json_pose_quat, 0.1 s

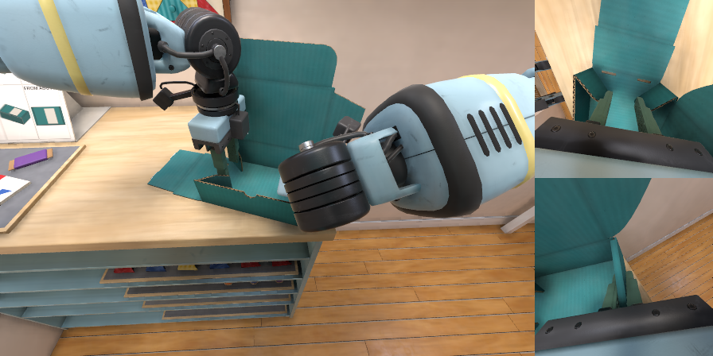R 498 -113 878, 64 -24 -73, -34 -94 1, 9. L 547 57 900, 0 0 -100, 94 -34 0, 40. Base. Head -3 46. Camera 232 -4 1181, 70 -4 -72, -5 -100 0
{"right": {"position": [0.498, -0.113, 0.878], "rotation": [0.067, 0.915, -0.161, 0.363], "gripper": 0.009}, "left": {"position": [0.547, 0.057, 0.900], "rotation": [0.000, 0.820, 0.573, -0.001], "gripper": 0.040}, "base": [0.000, 0.000, 0.000], "head": [-0.051, 0.800]}

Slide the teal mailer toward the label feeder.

{"right": {"position": [0.501, -0.114, 0.873], "rotation": [0.072, 0.910, -0.162, 0.376], "gripper": 0.008}, "left": {"position": [0.546, 0.058, 0.899], "rotation": [0.001, 0.820, 0.573, -0.002], "gripper": 0.046}}
